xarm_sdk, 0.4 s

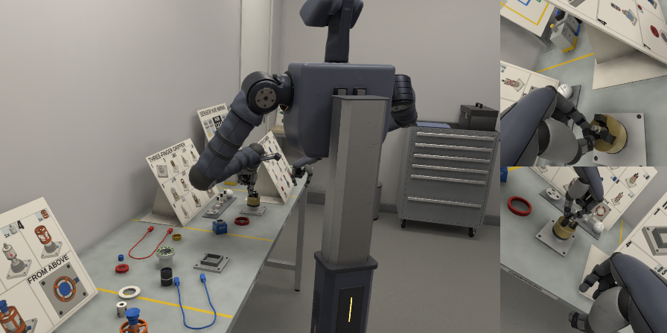R 431 -66 125, 1 0 -100, 53 85 1, 16, tips 15 25 124, 15 69 126, 7 43 74, -10 40 66, -21 39 60. L 462 150 92, -1 1 -100, -100 -4 1, 0, tips 15 -36 124, 16 -58 125, 6 -45 63, -10 -43 56, -22 -41 51. Base. Camera -1066 547 632, 93 -24 -26, -24 -97 2
right.set_servo_cartesian([431.4, -66.3, 125.1, 179.7, 0.3, 148.2])
right.set_gripper_position(143)
right.move_thumb(14.8, 24.9, 124.3)
right.move_index(15.3, 68.6, 125.7)
right.move_middle(6.6, 43.5, 74.0)
right.move_ring(-9.8, 40.3, 66.1)
right.move_little(-21.5, 39.2, 59.7)
left.set_servo_cartesian([461.5, 150.4, 92.2, 179.4, 0.5, -87.7])
left.set_gripper_position(4)
left.move_thumb(15.3, -36.3, 124.1)
left.move_index(16.2, -58.3, 125.3)
left.move_middle(6.2, -45.2, 62.9)
left.move_ring(-9.7, -42.8, 55.9)
left.move_little(-21.5, -41.4, 50.9)
base.move(0.0, 0.0, 0.0)

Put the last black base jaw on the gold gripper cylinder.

right.set_servo_cartesian([431.5, -66.2, 125.0, 179.7, 0.3, 148.2])
right.move_thumb(15.0, 25.5, 124.6)
right.move_index(15.1, 68.0, 125.2)
right.move_middle(6.6, 43.6, 74.2)
right.move_ring(-9.8, 40.1, 66.0)
right.move_little(-21.0, 39.2, 59.1)
left.set_servo_cartesian([461.6, 150.4, 87.1, 179.4, 0.4, -87.7])
left.set_gripper_position(0)
left.move_thumb(17.0, -47.0, 120.9)
left.move_index(17.7, -47.5, 121.4)
left.move_middle(6.1, -45.2, 62.9)
left.move_ring(-9.9, -42.2, 56.1)
left.move_little(-20.9, -40.7, 51.7)
